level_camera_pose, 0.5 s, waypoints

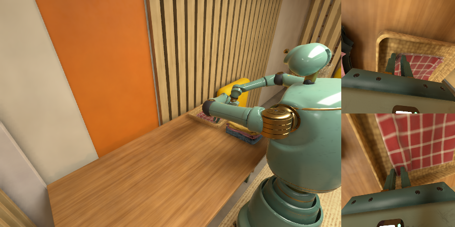R 435 684 1170, -22 97 13, -70 -24 68, 14. L 310 684 1041, -13 97 21, -69 -24 68, 15. Base. Camera 1477, -3 50 87, 100 6 0
R609671543478597513430476568014 L577671510487597521431476568015 B500500500

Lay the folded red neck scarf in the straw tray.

R610670542478597513430476568026 L578670509487597521431476569026
